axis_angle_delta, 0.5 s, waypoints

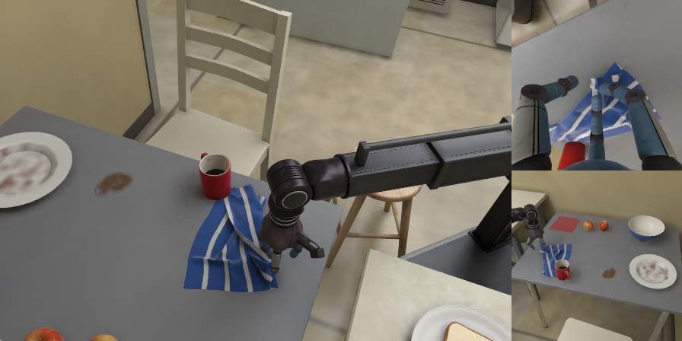R 796 -130 49, 0 0 -100, 100 -9 0, 28, tips 0 -39 146, 12 7 147, -12 7 147. Camera 1090 312 897, -31 -60 -73, -91 41 5

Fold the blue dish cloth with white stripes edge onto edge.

position: 0.7 -0.1 0.1; rotation: -0.04 -0.70 -0.71 6.6; gripper: 2.8; thumb: 0.0 0.0 0.0; index: 0.0 0.0 0.0; middle: 0.0 0.0 0.0
